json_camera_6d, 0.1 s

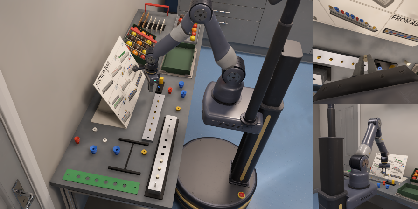R -35 -87 1708, -6 70 71, -32 -68 65, 13. Base. Camera 1213, 5 -71 -71
{"arm": {"position": [-0.035, -0.087, 1.708], "rotation": [-0.945, 0.192, -0.266, -0.323, -0.684, 0.654], "gripper": 0.013}, "base": [0.000, 0.000, 0.000]}

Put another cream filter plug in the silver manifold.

{"arm": {"position": [-0.027, -0.059, 1.663], "rotation": [-0.944, 0.191, -0.267, -0.324, -0.679, 0.658], "gripper": 0.007}, "base": [0.000, 0.000, 0.000]}
